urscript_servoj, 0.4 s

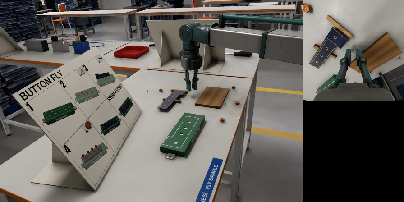R joints 1 92 168 168 0 -92 27, 845 -15 46, 0 0 -100, -47 -88 0, 14. Torso joints 605. Base. Camera 262 778 468, 65 -62 -44, -71 -70 -8
servoj([0.0182, 1.6073, 0.168, 0.168, -0.0033, -1.6081, 0.4683])
rq_move(218)
set_torso([0.605])
set_base([0.000, 0.000, 0.0000])

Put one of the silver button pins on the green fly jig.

servoj([0.0164, 1.5935, 0.167, 0.167, -0.0032, -1.5944, 0.4697])
